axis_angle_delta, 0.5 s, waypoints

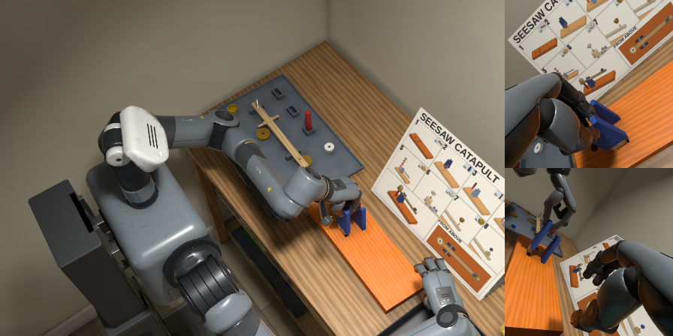R 521 -390 152, 21 45 -87, 37 79 50, 49, tips 17 14 124, 27 80 125, 6 80 124, -16 81 121. L 486 -125 150, 0 0 -100, -100 3 0, 4, tips 16 -36 123, 24 -56 125, 6 -56 124, -13 -42 56. Camera -1 -751 1562, 21 52 -83, 85 -52 -11

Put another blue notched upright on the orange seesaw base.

right position: 0.0 0.0 0.0; gripper: 5.0; thumb: 0.0 0.0 0.0; index: 0.0 0.0 0.0; middle: 0.0 0.0 0.0; ring: 0.0 0.0 0.0
left position: 0.1 0.0 -0.4; rotation: -0.60 -0.65 -0.47 1.0; gripper: 0.0; thumb: 0.4 -3.1 -1.5; index: -0.1 1.8 -0.8; middle: 0.0 1.5 -0.8; ring: 0.0 0.1 0.0
